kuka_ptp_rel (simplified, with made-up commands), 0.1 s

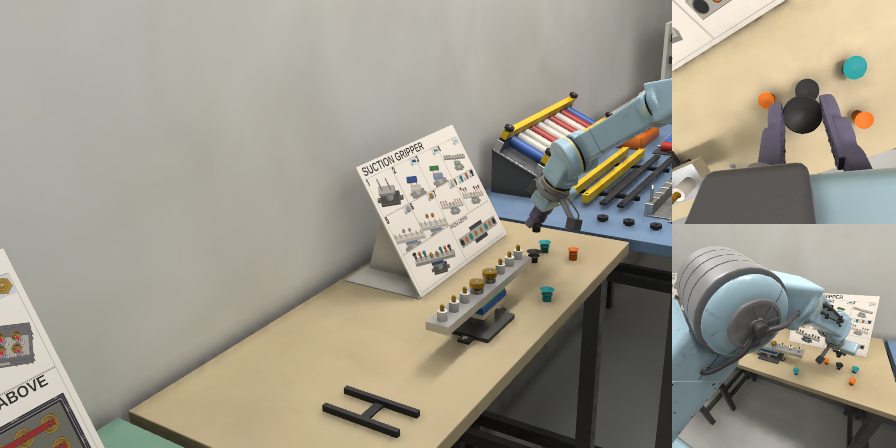R joints 43 43 19 85 -19 29 -14, 654 -324 107, 48 -13 -87, -26 -97 0, 30. Torso joints 498. Base. Camera 28 1241 715, 56 -76 -34, -81 -58 -5

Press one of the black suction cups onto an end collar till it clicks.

PTP_REL {A1 -2.09, A2 -2.20, A3 -1.00, A4 2.68, A5 0.30, A6 -0.95, A7 2.29}
GRIP(0.0)
